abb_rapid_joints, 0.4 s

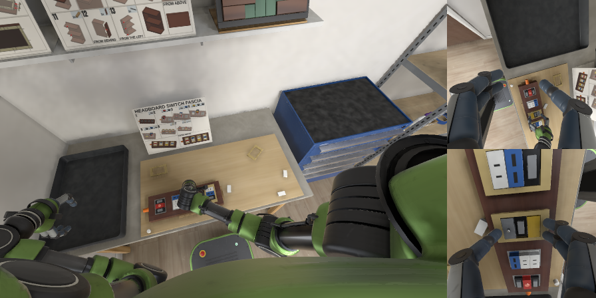R joints -50 2 80 -36 -59 -117, 396 73 79, 1 0 -100, -100 0 -1, 67, tips 0 -42 145, 12 43 147, -12 42 146. L joints 58 -6 139 45 -102 121, 336 465 380, 20 14 -97, 93 -33 14, 59, tips 0 39 145, 12 -38 147, -12 -38 146. Torso joints 840. Base. Head -14 59. Camera 98 -15 1010, 50 -12 -86, -24 -97 0
T_ROB_R: MoveAbsJ [-50.5,1.5,80.3,-36.0,-59.0,-116.8], vmax, fine, tool0;
T_ROB_R: g_MoveTo 67.3;
T_ROB_R: Set_thumb [0.0,-41.8,145.2];
T_ROB_R: Set_index [11.5,42.8,146.7];
T_ROB_R: Set_middle [-11.5,42.4,146.4];
T_ROB_L: MoveAbsJ [58.4,-6.4,138.7,45.2,-102.0,121.0], vmax, fine, tool0;
T_ROB_L: g_MoveTo 59.5;
T_ROB_L: Set_thumb [0.0,38.8,145.5];
T_ROB_L: Set_index [11.5,-37.9,146.8];
T_ROB_L: Set_middle [-11.5,-37.6,146.5];
Set_torso [839.7];
Set_base [0.0,0.0,0.0];
Set_head [-13.9,58.9];

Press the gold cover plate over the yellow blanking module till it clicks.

T_ROB_R: MoveAbsJ [-50.2,2.1,78.5,-35.7,-58.0,-116.6], vmax, fine, tool0;
T_ROB_R: g_MoveTo 69.3;
T_ROB_R: Set_thumb [0.0,-43.6,145.1];
T_ROB_R: Set_index [11.5,43.3,146.7];
T_ROB_R: Set_middle [-11.5,42.6,146.4];
T_ROB_L: Set_thumb [0.0,38.5,145.5];
T_ROB_L: Set_index [11.5,-38.0,146.9];
T_ROB_L: Set_middle [-11.5,-38.0,146.5];
Set_base [0.0,-0.2,0.0];
Set_head [-13.7,59.0];
